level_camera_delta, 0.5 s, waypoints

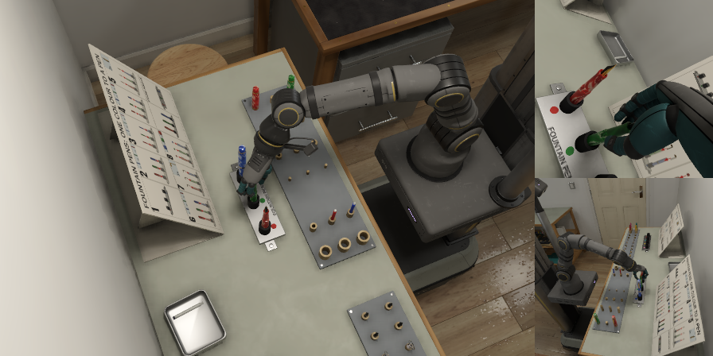R 12 1184 542, 1 100 2, -66 2 -75, 21, tips 13 22 104, 17 56 105, 3 57 105. Base. Camera 2148, 3 90 43, 100 -3 0

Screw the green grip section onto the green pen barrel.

R498499502498395499501t500501500i500501499m500500500
